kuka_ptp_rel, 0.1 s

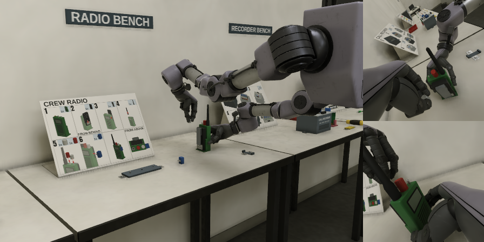R joints 49 -15 34 54 -47 -6, 678 105 843, -14 85 -50, 99 17 1, 54, tips 15 13 124, 24 82 125, 5 82 125, -12 43 55, -28 40 51. L joints 63 0 44 32 -92 -58, 695 172 950, -6 1 -100, -42 91 3, 6, tips 15 -34 124, 21 -54 125, 5 -57 125, -12 -42 56, -28 -39 51. Torso joints 421. Base. Camera -640 875 1229, 88 -43 -19, -44 -90 -1

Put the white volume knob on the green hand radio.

R: GRIP(38.9)
L: PTP_REL {A1 0.05, A2 -1.49, A3 -0.15, A4 -0.48, A5 0.69, A6 -0.88}
L: GRIP(0.0)
